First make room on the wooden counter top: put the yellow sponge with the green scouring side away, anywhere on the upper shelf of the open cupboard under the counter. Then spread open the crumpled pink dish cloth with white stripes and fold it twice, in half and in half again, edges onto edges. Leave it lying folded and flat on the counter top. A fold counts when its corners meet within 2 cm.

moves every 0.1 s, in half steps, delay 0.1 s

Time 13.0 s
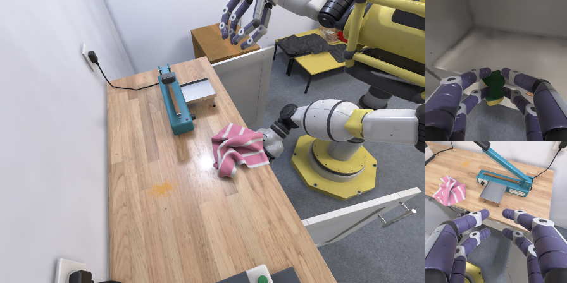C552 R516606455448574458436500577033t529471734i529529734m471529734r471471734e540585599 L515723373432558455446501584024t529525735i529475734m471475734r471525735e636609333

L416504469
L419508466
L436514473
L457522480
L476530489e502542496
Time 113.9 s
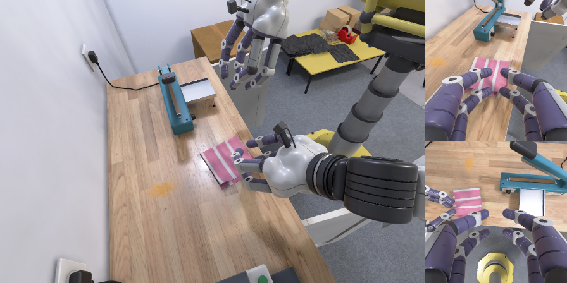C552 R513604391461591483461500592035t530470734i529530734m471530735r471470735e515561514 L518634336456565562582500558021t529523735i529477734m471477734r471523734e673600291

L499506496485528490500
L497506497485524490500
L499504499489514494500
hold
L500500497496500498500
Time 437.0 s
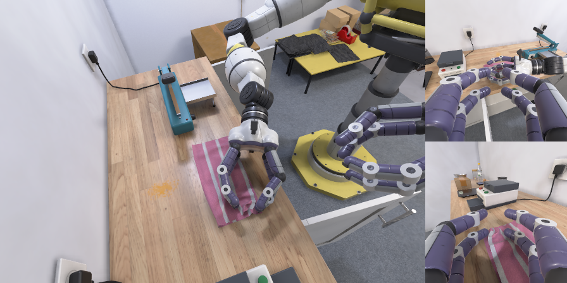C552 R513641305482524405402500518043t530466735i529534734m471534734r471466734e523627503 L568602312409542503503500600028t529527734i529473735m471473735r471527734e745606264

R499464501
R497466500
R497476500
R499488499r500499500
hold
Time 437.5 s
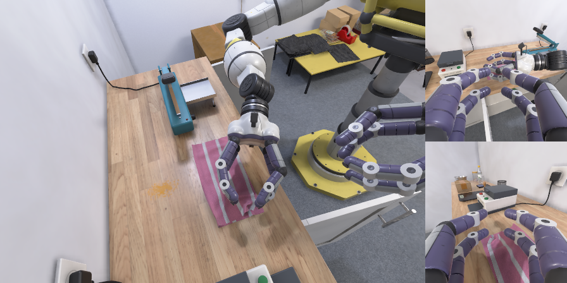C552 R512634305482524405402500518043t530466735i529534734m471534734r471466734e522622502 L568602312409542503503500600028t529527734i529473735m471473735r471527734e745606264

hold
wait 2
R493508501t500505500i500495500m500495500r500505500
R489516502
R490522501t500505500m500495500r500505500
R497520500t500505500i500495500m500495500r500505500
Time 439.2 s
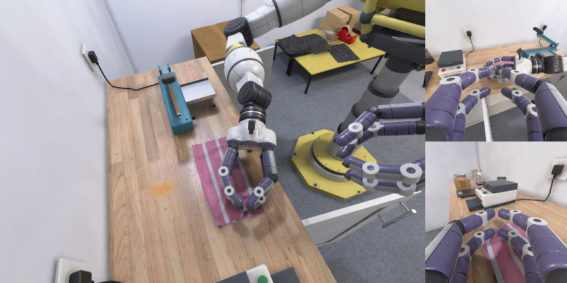C552 R512641305482524405402500518004t530487734i529517734m471516735r471484735e523627503 L568602312409542503503500600028t529527734i529473735m471473735r471527734e745606264

R504500499t500505500i500495500m500495500r500505500
R504500499t500505500i500495500m500495500r500505500
R503500500t500505500i500494500m500494500r500506500
R503500500i500493499m500493499r500507499
Ri500492499
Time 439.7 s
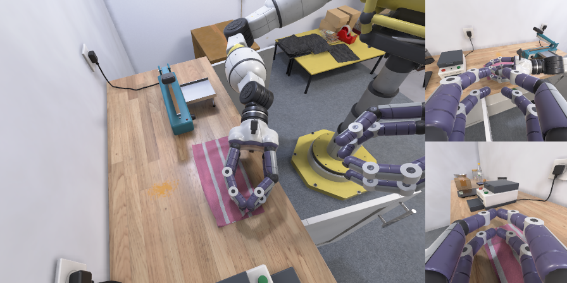C552 R513641305482524405402500518000t530491736i529513736m471512736r471488736e524628502 L568602312409542503503500600028t529527734i529473735m471473735r471527734e745606264

Rt500507497i500491496m500491496r500510496
Rt500516493i500479490m500478490r500522490
Rt500525487i500465481m500465481r500536481
Rt500531483i500456475m500455474r500545474
Ri500456475r500545474
Rt500530483m500457475
R503500500i500456475
R508500500
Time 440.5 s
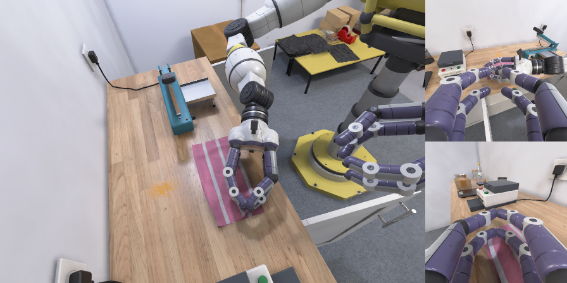C552 R513641305482524405402500518000t530493735i529512736m471509735r471489736e524628502 L568602312409542503503500600028t529527734i529473735m471473735r471527734e745606264

R513500502
R514498503
R514498503
R513500502e500500503
R510502502
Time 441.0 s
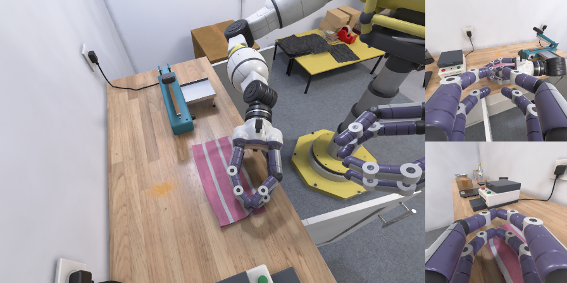C552 R516641305482524405402500518000t530493735i529512736m471509735r471489736e524629503 L568602312409542503503500600028t529527734i529473735m471473735r471527734e745606264

R506500500
R503500500
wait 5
R500496500
R500492500
R500488500
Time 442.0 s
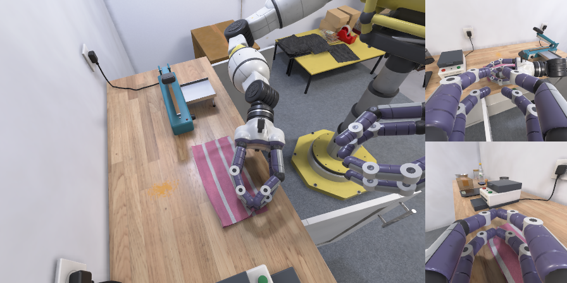C552 R518641305482524405402500518000t530493735i529512736m471509735r471489736e524629503 L568602312409542503503500600028t529527734i529473735m471473735r471527734e745606264

R501486499
R501488499
R500492500
R500496500
hold
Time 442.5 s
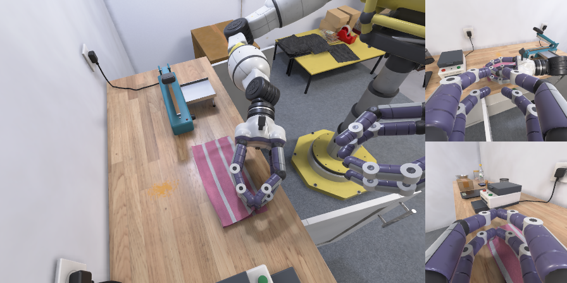C552 R518638305482524405402500518000t530493735i529512736m471509735r471489736e524627503 L568602312409542503503500600028t529527734i529473735m471473735r471527734e745606264

hold
hold
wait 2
R504500502
R510498502
R516500502
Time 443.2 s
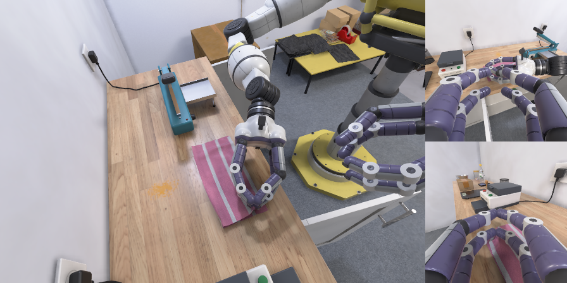C552 R518638305482524405402500518000t530493735i529512736m471509735r471489736e524628503 L568602312409542503503500600028t529527734i529473735m471473735r471527734e745606264

R517502501
R513506499
R507508499
R500512500
R496514501
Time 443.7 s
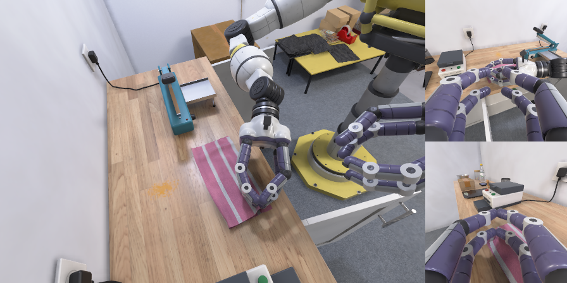C552 R521638305482524405402500518000t530493735i529512736m471509735r471489736e525630502 L568602312409542503503500600028t529527734i529473735m471473735r471527734e745606264

R494514503
R494512503
R496508501
R500506500
R500504500
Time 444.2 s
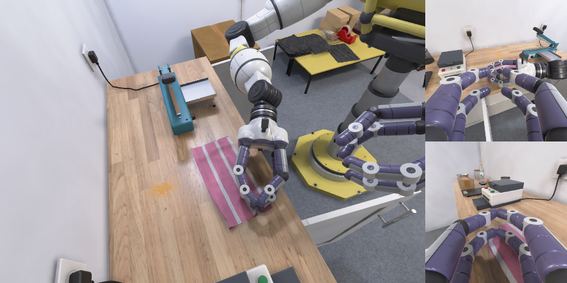C552 R520641306482524405402500518000t530493735i529512736m471509735r471489736e525631503 L568602312409542503503500600028t529527734i529473735m471473735r471527734e745606264

hold
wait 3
R501504499
R503504500t500524486i500463479m500464479r500537478
R506504500t500507494i500483491m500485491r500517490
R507504499t500491499i500502498m500505498r500497497
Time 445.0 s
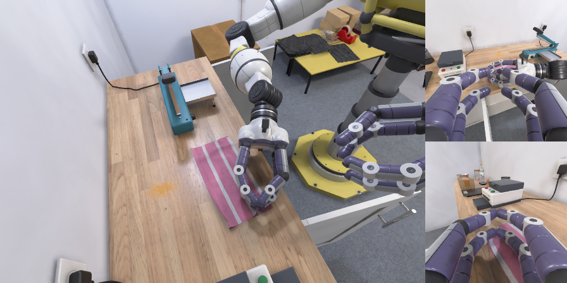C552 R521641306482524405402500518000t530493735i529512735m471510735r471489736e525632503 L568602312409542503503500600028t529527734i529473735m471473735r471527734e745606264

R507504499t500489500i500508500m500510500r500492499
R506502497m500510501r500491500
R504502499i500506501m500509501r500490501
Rm500506500r500492501
hold
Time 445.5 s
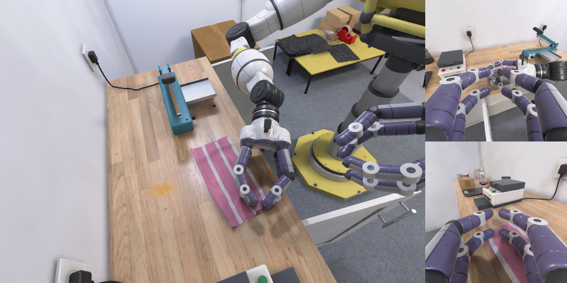C552 R522642306482524405402500518012t530481735i529519735m471520734r471482733e526632503 L568602312409542503503500600028t529527734i529473735m471473735r471527734e745606264

Rm500503501r500495502
Rm500501501
hold
Rm500499501
Rm500499500r500498501
Rm500498500r500499501
hold
Rm500498500r500500501
hold
Rr500500501
hold
hold
Rm500499499r500501500
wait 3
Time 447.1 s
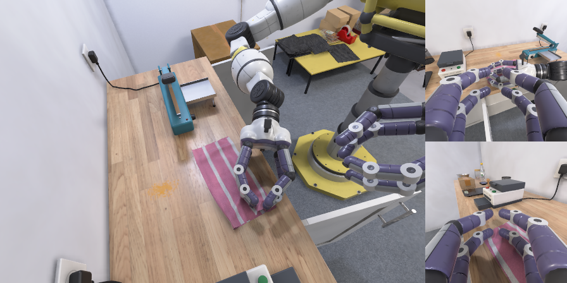C552 R522642306482524405402500518013t530481735i529519735m471519734r471480735e526632503 L568602312409542503503500600028t529527734i529473735m471473735r471527734e745606264

Rr500501499
hold
hold
hold
Rm500501501r500501500
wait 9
Rr500502500
Rm500499499r500502499
hold
hold
hold
hold
Rm500501500r500499500
R501500499t500491500i500509500m500510500r500490500
R501492499m500512500r500489500
R500482500m500511501r500488501
R497470503m500504501r500494501
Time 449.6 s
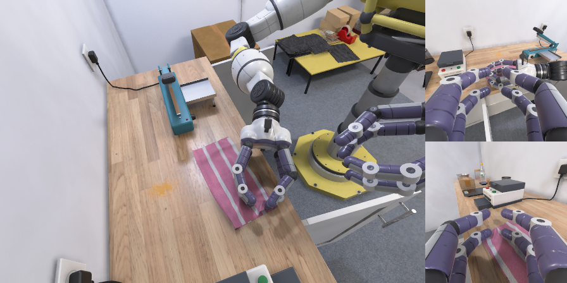C552 R522641305482524405402500518028t530473735i529526735m471528734r471473734e526632503 L568602312409542503503500600028t529527734i529473735m471473735r471527734e745606264

R494464503m500499501r500500501e486468502
R491466503m500497500r500502500
R490476501
R494488500
Rr500501500
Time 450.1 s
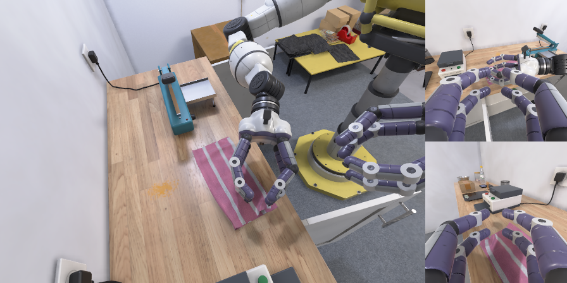C552 R520633306482524405402500518030t530472735i529528735m471528735r471471735e523626503 L568602312409542503503500600028t529527734i529473735m471473735r471527734e745606264

hold
hold
hold
R500502497500488500500
R500502494500476500500
R496500496500474500500
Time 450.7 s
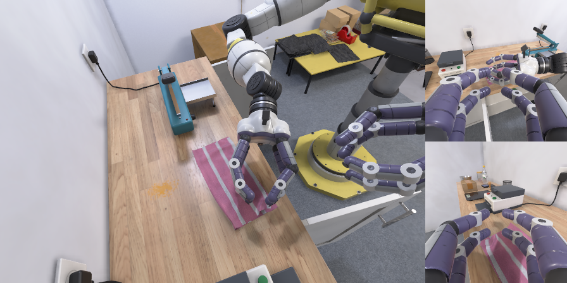C552 R521633305487524404401500513030t530472735i529528735m471528735r471472735e522624503 L568602312409542503503500600028t529527734i529473735m471473735r471527734e745606264

R499500496500478500500
R497500497501480499500
R502500496501482499500
R499498496503484500500 L501500499
R497498497504486502500
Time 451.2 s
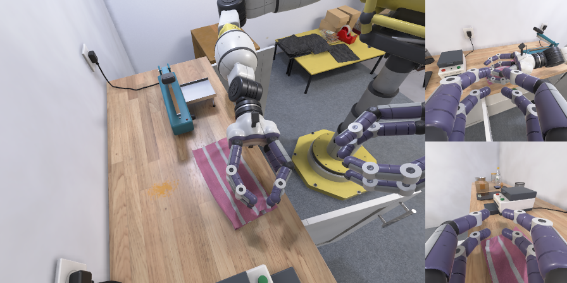C552 R522634304505522403400500495031t530472735i529528735m471528735r471472735e516600503 L568602312409542503503500600028t529527734i529473735m471473735r471527734e745606264

R494498497506488500500
R496498498506486500500
R493500496504482502500
R493498493504476502500 L500500500
R497502491504472502500
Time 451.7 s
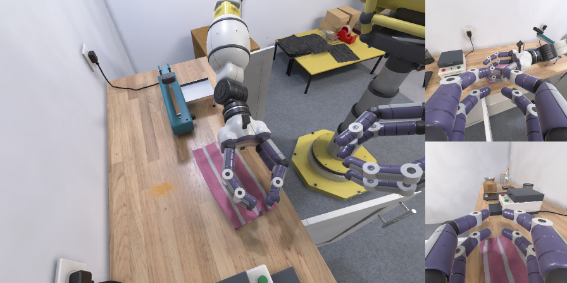C552 R520633303518521404402500481031t530472735i529528735m471528735r471472735e518568492 L568602312409542503503500600028t529527734i529473735m471473735r471527734e746606264

R500500489507474502500e532456432
R503502492507484502500e518482458
Re508492482
hold
hold
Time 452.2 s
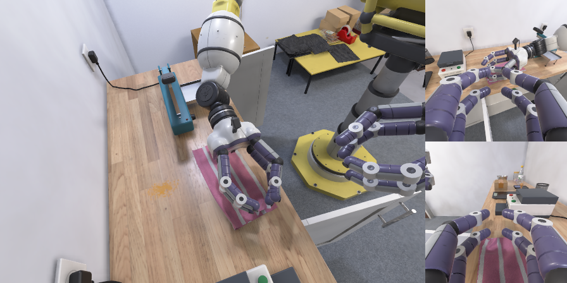C552 R521633302533524409406500466031t530472735i529528735m471528735r471472735e524558479 L568602312409542503503500600028t529527734i529473735m471473735r471527734e745606264

hold
hold
R501500501
R501500501
hold
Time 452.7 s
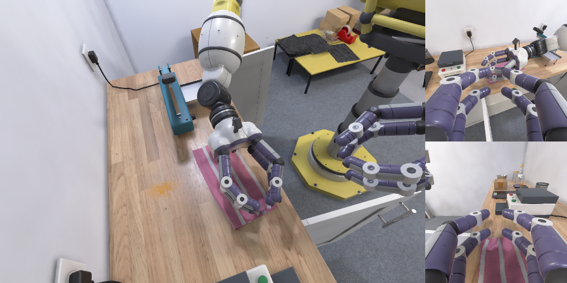C552 R521633302533524409406500466031t530472735i529528735m471528735r471472735e524558479 L568602312409542503503500600028t529527734i529473735m471473735r471527734e746606264

hold
hold
R500510503
R501522504
R500530503
R499528501
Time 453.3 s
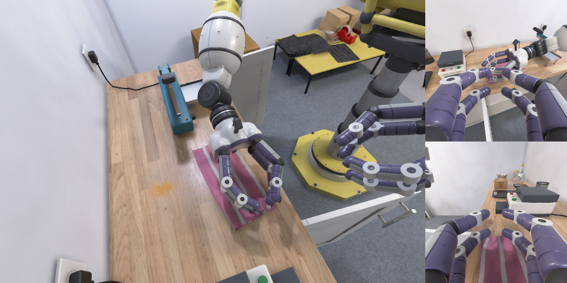C552 R521635303533525409406500466031t530472735i529528735m471528735r471472735e523559479 L568602312409542503503500600028t529527734i529473735m471473735r471527734e746606264

R497524500
R497520500
R497514497
R499508499
R500504500
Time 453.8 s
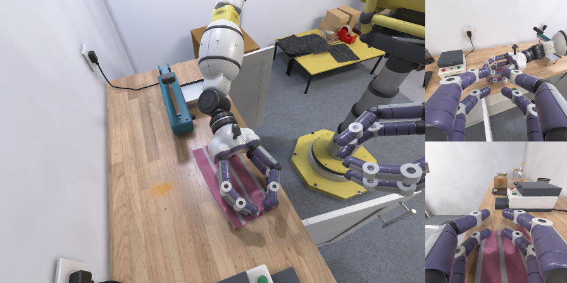C552 R521641303533524409406500466031t530472735i529528735m471528735r471472735e523564478 L568602312409542503503500600028t529527734i529473735m471473735r471527734e745606264

hold
hold
Rt500494500i500506500m500506500r500494500
R501502501t500493500i500507500m500509500r500491500
R504502502m500509500r500490500
R507502502m500507500r500492500
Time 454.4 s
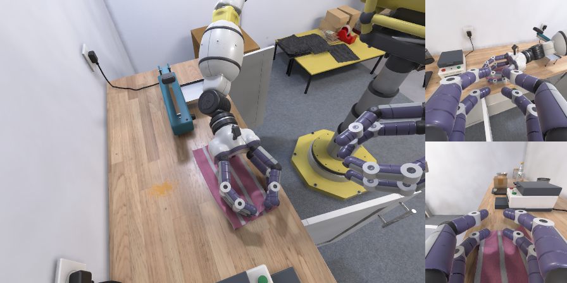C552 R521641303533524409406500466040t530467735i529532735m471532735r471469734e523564478 L568602312409542503503500600028t529527734i529473735m471473735r471527734e746606264

R507502502
R506502503
R504502502
R501502501m500500499r500498501
Rm500499500r500499501
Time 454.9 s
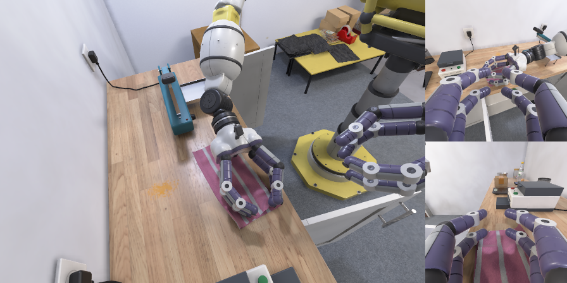C552 R522641303532524409406500467044t530465735i529535735m471538735r471463734e522564479 L568602312409542503503500600028t529527734i529473735m471473735r471527734e746606264

Rm500499500
R500502500m500498500r500500501
Rm500498500r500501501
Rm500498500
Rm500498500r500501500
Rt500505500i500494500m500495500r500507500
R500502500m500489500
R501502501t500505500i500494499r500506499
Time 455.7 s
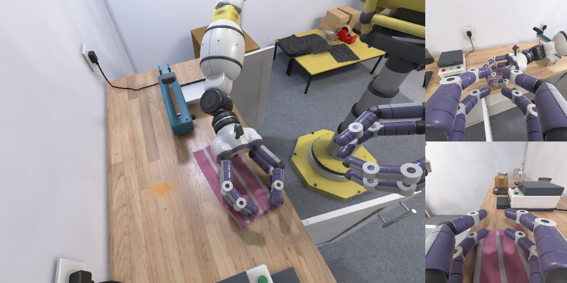C552 R522641303533524409406500466042t530466735i529534735m471535734r471465735e523564479 L568602312409542503503500600028t529527734i529473735m471473735r471527734e746606264

R501502501t500505500i500494499m500495500r500507499
R504502502t500503499m500498499r500506498
R506502503t500510496i500485495m500487495r500516495
R506502503t500503499i500497499m500496499r500503499
R506502503t500507498i500491497m500490497r500509497
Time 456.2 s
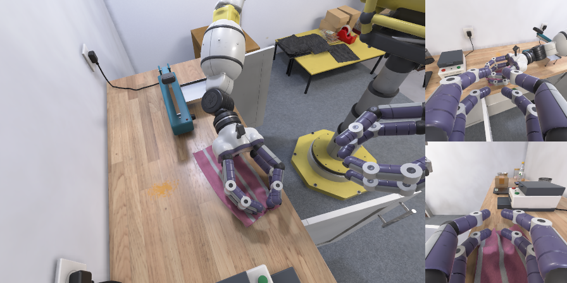C552 R524642304532524409406500467022t530476733i529523733m471523733r471476733e522564480 L568602312409542503503500600028t529527734i529473735m471473735r471527734e746606264

Rt500497502i500502502m500502502r500498502
R504500502t500503500i500493499m500494499r500506499
R503502500t500495502i500508503m500509503r500492503
Rm500510503r500491503
Rr500489504
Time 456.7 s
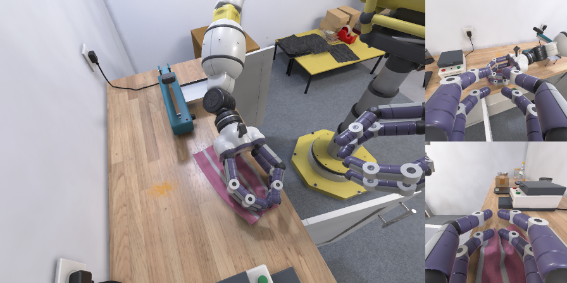C552 R525642304532524409406500467013t530479733i529517732m471517732r471482732e522564481 L568602312409542503503500600028t529527734i529473735m471473735r471527734e746606264

Rm500506502r500492503
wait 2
Rm500501500
Rm500500499r500498500
R499504499500500497500m500499499r500499500
R499504499500500494500
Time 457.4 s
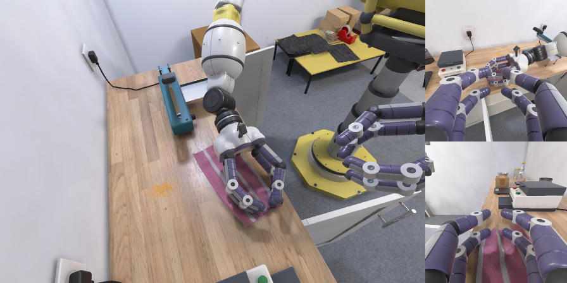C552 R525641304533524409406500466025t530475734i529525734m471528735r471472735e522563481 L568602312409542503503500600028t529527734i529473735m471473735r471527734e746606264

Rm500498500r500500501
Rr500501500
Rm500498500
Rm500498500r500502499
Rt500488500i500513500m500512499r500488499
R503504500t500486500i500515500m500516499r500484499
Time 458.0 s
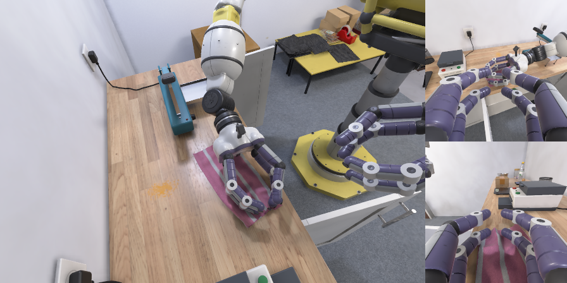C552 R524641304533524409406502466026t530474734i529525735m471526735r471473735e522564481 L568602312409542503503500600028t529527734i529473735m471473735r471527734e746606264

R504504502i500512500m500517499r500483499
R504504502m500513500r500489499
R504502502m500509501
R507504502r500497500
R507504502501500501500m500504502r500501501
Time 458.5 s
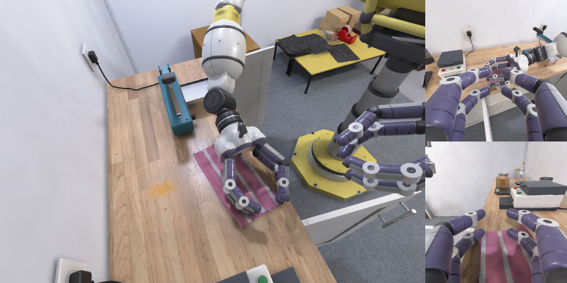C552 R526641304533524409406502467053t530461734i529539735m471544733r471454734e522564481 L568602312409542503503500600028t529527734i529473735m471473735r471527734e746606264

R507504502m500502501r500505501
R507504502m500499501r500507501
R507502502m500497501
Rm500495501r500504500
R504504502m500495500
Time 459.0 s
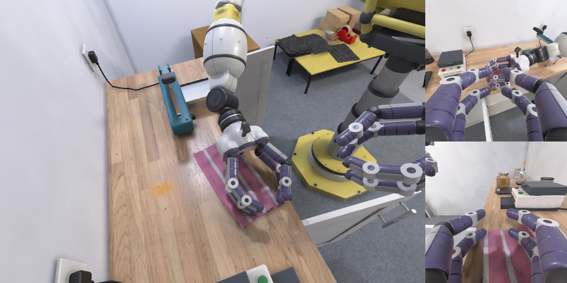C552 R527641305532524409406501467053t530461734i529539735m471545735r471460735e521563482 L568602312409542503503500600028t529527734i529473735m471473735r471527734e746606264

R504504502m500495500r500501500
Rm500495499
Rm500495499r500499500
Rm500496499
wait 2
R500494500
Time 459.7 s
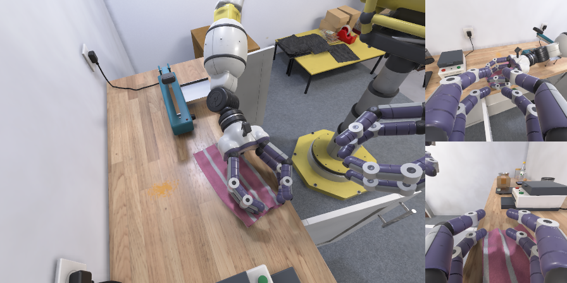C552 R528642305533524409406501467053t530461734i529539735m471539735r471461735e521564483 L568602312409542503503500600028t529527734i529473735m471473735r471527734e746606264

R500482500
R500470500
R500464500m500501500
R500462497
R500468494
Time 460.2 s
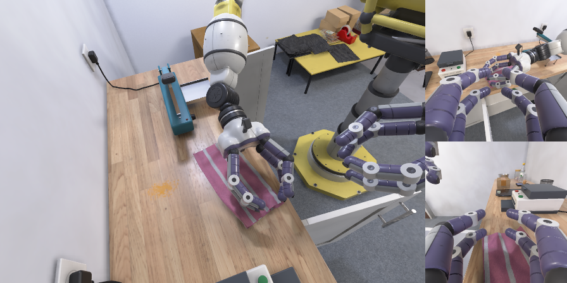C552 R528636305533524409406502467053t530461734i529539735m471538735r471460735e522560484 L568602312409542503503500600028t529527734i529473735m471473735r471527734e746606264

R502480496m500501500
hold
hold
hold
R498498504503508500500t500504500i500495500m500495500r500505500
